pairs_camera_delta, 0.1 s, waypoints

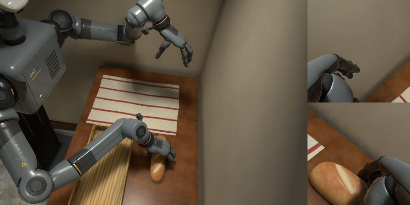R 23 220 1013, -8 63 77, 99 13 -1, 60, tips 17 9 124, 27 85 125, 6 85 125, -16 84 121. L 73 -170 939, -8 63 77, -97 -22 9, 96, tips 17 13 122, 29 -106 123, 6 -107 125, -18 -107 121. Base. Camera 943, 8 -63 -77

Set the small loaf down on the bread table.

R: position x=+0 y=-4 z=-4 rotation rx=-0.4 ry=+0.2 rz=-0.2 grip=-15 thumb thumb_x=+1 thumb_y=+9 thumb_z=+0 index index_x=+0 index_y=-6 index_z=+0 middle middle_x=+0 middle_y=-3 middle_z=+0 ring ring_x=+0 ring_y=+0 ring_z=+0 | L: position x=+0 y=+0 z=+0
